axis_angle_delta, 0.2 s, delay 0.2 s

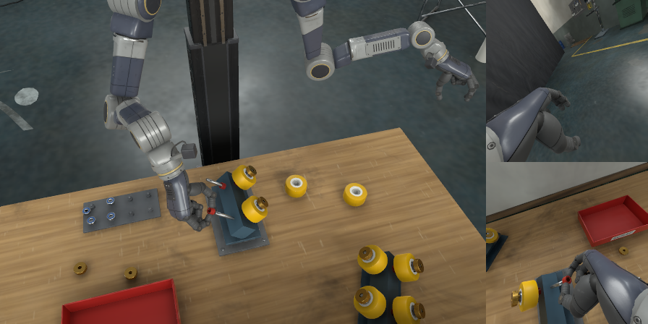R 523 -132 124, 2 69 -72, 77 -47 -44, 4, tips 18 33 106, 19 59 108, 6 45 65, -10 41 58, -22 41 52. L 266 698 80, 19 16 -97, -49 -84 -23, 62, tips 15 -8 124, 24 -85 125, 6 -85 125, -10 -40 67, -21 -39 59. Base. Camera 1009 -188 870, -63 16 -76, 26 97 0

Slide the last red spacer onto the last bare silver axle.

right position: 0.0 0.2 -0.3; rotation: -0.29 -0.60 -0.74 0.7; gripper: 0.0; thumb: 0.0 0.3 -0.1; index: 0.1 -0.5 -0.2; middle: 0.0 0.0 0.0; ring: 0.0 0.0 0.0; little: 0.0 0.0 0.0
left position: 0.0 0.0 0.0; gripper: 6.2; thumb: 0.0 0.0 0.0; index: 0.0 0.1 0.0; middle: 0.0 0.0 0.0; ring: 0.0 0.0 0.0; little: 0.0 0.0 0.0
